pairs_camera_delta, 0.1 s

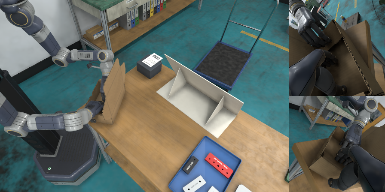R -246 95 954, 10 48 87, 21 -87 45, 53, tips 14 12 124, 21 80 125, 4 80 125, -12 80 122, -28 83 109. L -198 8 1060, 17 64 75, 14 -77 63, 70, tips 14 -4 124, 21 -89 126, 4 -89 125, -12 -90 121, -28 -92 108. Base. Camera 1708, 0 -61 -79

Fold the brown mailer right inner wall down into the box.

R: position x=+1 y=+11 z=+11 rotation rx=-7.0 ry=-0.9 rz=+1.4 grip=-10 thumb thumb_x=+1 thumb_y=+11 thumb_z=-1 index index_x=+0 index_y=-4 index_z=+0 middle middle_x=+0 middle_y=-1 middle_z=+0 ring ring_x=+0 ring_y=-5 ring_z=+0 little little_x=+0 little_y=-6 little_z=+0 | L: position x=+0 y=+5 z=+7 rotation rx=+0.0 ry=-0.2 rz=+0.3 grip=-2 thumb thumb_x=+1 thumb_y=-2 thumb_z=+1 index index_x=+0 index_y=+1 index_z=-1 middle middle_x=+0 middle_y=+1 middle_z=+0 ring ring_x=+0 ring_y=+0 ring_z=+0 little little_x=+0 little_y=+0 little_z=+0 | base forward=+0 left=+0 turn_left=+0.0
